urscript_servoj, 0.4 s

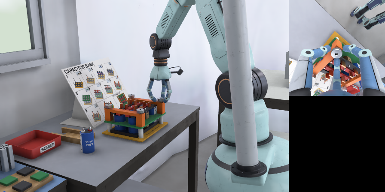R joints 30 14 115 6 45 -133, 358 -208 131, 0 0 -100, -16 99 0, 38, tips 0 -27 147, 24 14 147, -24 13 146. Torso joints 270. Base. Camera -218 948 493, 48 -84 -26, -87 -49 -2
servoj([0.5203, 0.2373, 2.0002, 0.1043, 0.7829, -2.3245])
rq_move(187)
set_thumb([0.000, -0.027, 0.147])
set_index([0.024, 0.014, 0.147])
set_middle([-0.024, 0.013, 0.146])
set_torso([0.270])
set_base([0.000, 0.000, 0.0000])

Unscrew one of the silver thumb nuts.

servoj([0.5184, 0.2346, 2.0038, 0.1005, 0.7778, -1.3574])
rq_move(186)
set_middle([-0.024, 0.014, 0.147])
